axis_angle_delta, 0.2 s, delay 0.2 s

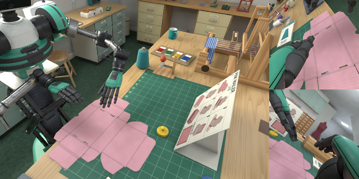R 393 -33 1017, 66 0 -75, 75 0 66, 96, tips 15 -12 123, 21 106 124, 4 106 125, -13 107 122, -28 104 102. L 491 123 992, 0 0 -100, -21 98 -1, 28, tips 55 -104 74, 26 -140 101, 5 -153 102, -17 -145 97, -39 -121 88. Base. Camera 949 -413 1615, -39 66 -64, 85 53 3

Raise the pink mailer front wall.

right position: -2.2 -0.8 -3.2; rotation: 0.09 -1.00 0.00 4.9; thumb: 0.0 0.0 0.0; index: 0.0 0.0 0.0; middle: 0.0 0.0 0.0; ring: 0.0 0.0 0.0
left position: 0.2 0.1 -3.3; rotation: 0.18 0.06 -0.98 0.6; gripper: 2.8; index: 0.0 -0.3 -0.4; middle: 0.0 0.0 0.0; ring: 0.0 0.0 0.0; little: -0.1 -0.2 -0.3
base: 0.0 0.1 0.0
